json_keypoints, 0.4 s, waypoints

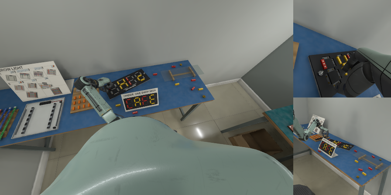R 670 177 105, -2 -10 -99, 79 -61 4, 11, tips 19 35 148, 21 78 150, 8 52 89, -13 49 79. Base. Camera 95 -18 799, 50 -14 -86, -26 -96 0
{"arm": {"points": [672.7, 189.1, 224.0, 657.7, 186.5, 103.9, 682.2, 167.8, 105.2], "thumb": [19.1, 34.9, 148.4], "index": [20.8, 77.5, 150.2], "middle": [7.9, 52.3, 89.5], "ring": [-13.2, 48.7, 79.4]}, "base": [0.0, 0.0, 0.000]}

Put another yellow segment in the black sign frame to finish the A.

{"arm": {"points": [598.9, 187.8, 219.3, 582.2, 171.8, 100.5, 612.5, 165.9, 101.1], "thumb": [19.4, 35.3, 148.4], "index": [20.3, 77.3, 150.1], "middle": [7.8, 52.3, 89.7], "ring": [-13.1, 48.7, 79.5]}}
